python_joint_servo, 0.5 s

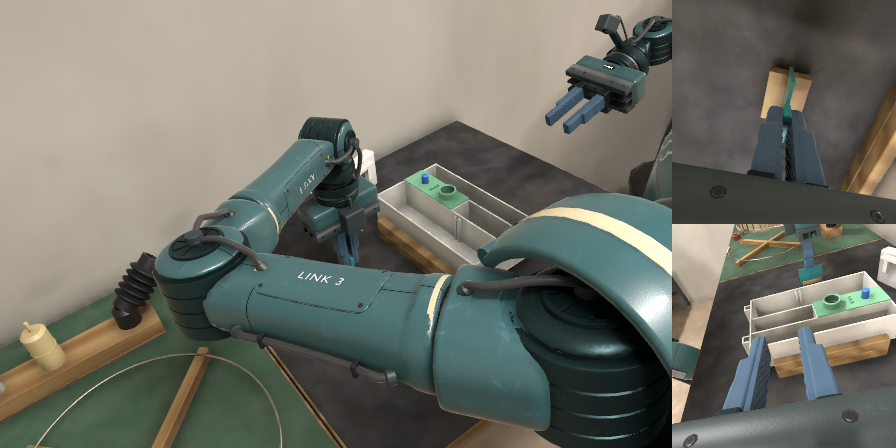R joints 52 68 -60 96 -31 66 -87, 439 -210 180, 0 95 -31, 100 0 0, 25. L joints 82 36 -91 89 -96 84 -124, 504 166 67, 0 0 -100, 5 -100 0, 5. Torso joints 329. Base. Camera -76 436 640, 72 -32 -62, -51 -85 -15
right.servo_j([0.902, 1.195, -1.041, 1.667, -0.545, 1.151, -1.519])
right.gripper.move(0.025)
left.servo_j([1.437, 0.623, -1.596, 1.550, -1.678, 1.468, -2.161])
left.gripper.move(0.005)
torso.move(0.329)
base.move(0.000, 0.000, 0.000)

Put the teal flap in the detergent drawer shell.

left.servo_j([1.480, 0.632, -1.572, 1.572, -1.646, 1.518, -2.144])
left.gripper.move(0.000)
